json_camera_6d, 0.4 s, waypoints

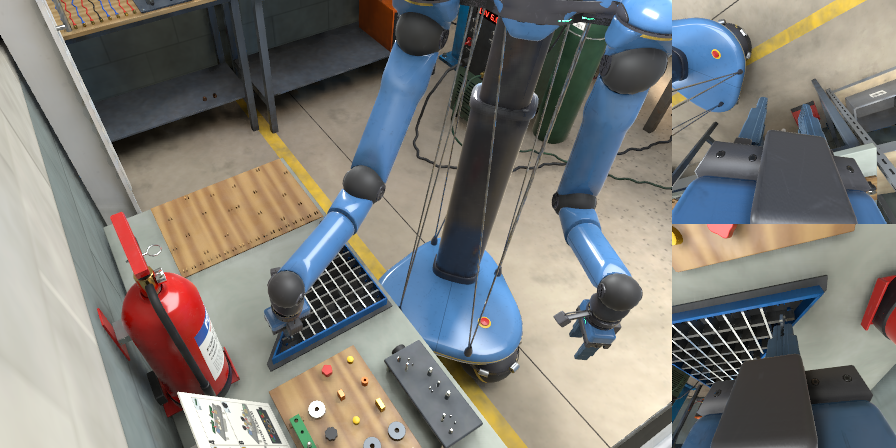R -116 254 1207, -6 54 84, -86 39 -32, 3. L 571 282 1166, 1 65 76, -10 76 -65, 46. Base. Camera 1154, -2 -65 -76
{"right": {"position": [-0.116, 0.254, 1.207], "rotation": [0.503, 0.744, -0.439, -0.862, 0.395, -0.319], "gripper": 0.003}, "left": {"position": [0.571, 0.282, 1.166], "rotation": [0.995, 0.065, -0.073, -0.097, 0.756, -0.648], "gripper": 0.046}, "base": [0.000, 0.000, 0.000]}

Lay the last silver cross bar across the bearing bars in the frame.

{"right": {"position": [-0.116, 0.262, 1.209], "rotation": [0.504, 0.743, -0.440, -0.862, 0.395, -0.318], "gripper": 0.000}, "left": {"position": [0.571, 0.281, 1.166], "rotation": [0.995, 0.065, -0.072, -0.096, 0.755, -0.648], "gripper": 0.046}, "base": [0.000, 0.000, 0.000]}
